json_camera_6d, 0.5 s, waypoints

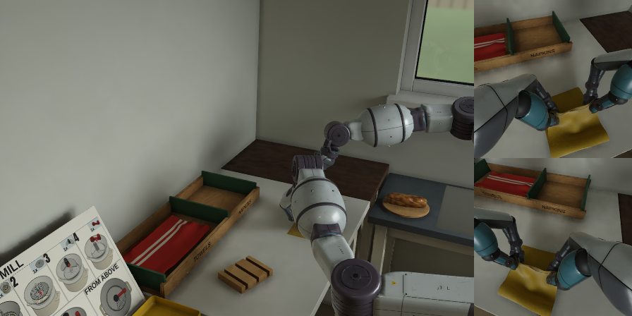R 283 157 1864, 19 97 -14, -82 24 52, 0, tips 21 44 154, 31 61 154, 6 58 153. L 236 197 1775, 52 69 50, 82 -23 -52, 0, tips 21 -46 154, 30 -64 155, 6 -61 154. Base. Camera 1803, 1 -91 -41
{"right": {"position": [0.283, 0.157, 1.864], "rotation": [-0.541, -0.020, -0.841, -0.820, 0.235, 0.522], "gripper": 0.000, "thumb": [0.021, 0.044, 0.154], "index": [0.031, 0.061, 0.154], "middle": [0.006, 0.058, 0.153]}, "left": {"position": [0.236, 0.197, 1.775], "rotation": [0.245, -0.686, 0.685, 0.819, -0.232, -0.525], "gripper": 0.000, "thumb": [0.021, -0.046, 0.154], "index": [0.030, -0.064, 0.155], "middle": [0.006, -0.061, 0.154]}, "base": [0.000, 0.000, 0.000]}

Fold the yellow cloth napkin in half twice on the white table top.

{"right": {"position": [0.282, 0.158, 1.865], "rotation": [-0.542, -0.021, -0.840, -0.819, 0.235, 0.523], "gripper": 0.000, "thumb": [0.023, 0.062, 0.149], "index": [0.029, 0.051, 0.151], "middle": [0.006, 0.056, 0.153]}, "left": {"position": [0.236, 0.197, 1.776], "rotation": [0.245, -0.685, 0.686, 0.823, -0.227, -0.521], "gripper": 0.000, "thumb": [0.023, -0.064, 0.148], "index": [0.029, -0.051, 0.150], "middle": [0.006, -0.057, 0.152]}, "base": [0.001, 0.000, 0.000]}
